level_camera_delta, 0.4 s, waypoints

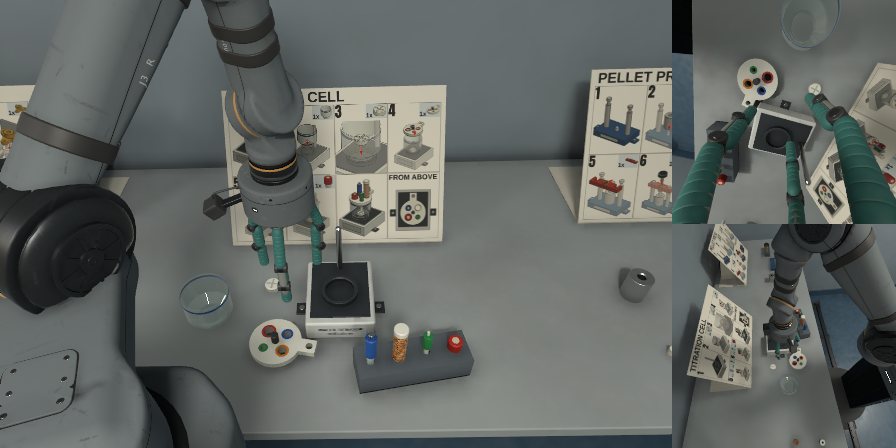R -92 586 516, 0 100 0, -86 0 51, 85. Base. Camera 702, -2 69 73, 100 3 0

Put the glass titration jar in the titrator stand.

R359506487500500500524 B500500500
